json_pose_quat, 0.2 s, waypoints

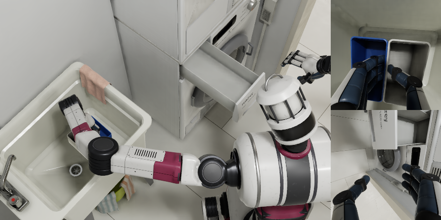R 580 -151 903, 43 42 -80, 56 57 60, 75, tips 0 -47 145, 23 45 147, 0 46 146, -23 45 147. L 439 687 729, -13 -12 -98, -69 72 0, 0, tips 0 11 144, 23 -7 146, 0 -7 146, -23 -7 146. Camera -289 369 2438, 43 0 -90, -8 -100 -3
{"right": {"position": [0.580, -0.151, 0.903], "rotation": [0.123, 0.362, 0.876, 0.293], "gripper": 0.075, "thumb": [0.000, -0.047, 0.145], "index": [0.023, 0.045, 0.147], "middle": [0.000, 0.046, 0.146], "ring": [-0.023, 0.045, 0.147]}, "left": {"position": [0.439, 0.687, 0.729], "rotation": [0.085, 0.371, -0.924, 0.031], "gripper": 0.000, "thumb": [0.000, 0.011, 0.144], "index": [0.023, -0.007, 0.146], "middle": [0.000, -0.007, 0.146], "ring": [-0.023, -0.007, 0.146]}}

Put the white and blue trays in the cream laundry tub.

{"right": {"rotation": [0.122, 0.366, 0.876, 0.291], "index": [0.023, 0.046, 0.147], "middle": [0.000, 0.044, 0.147]}, "left": {"position": [0.439, 0.687, 0.619], "rotation": [0.083, 0.375, -0.923, 0.033], "thumb": [0.000, -0.007, 0.134], "index": [0.023, 0.003, 0.142], "middle": [0.000, 0.003, 0.142], "ring": [-0.023, 0.004, 0.141]}}
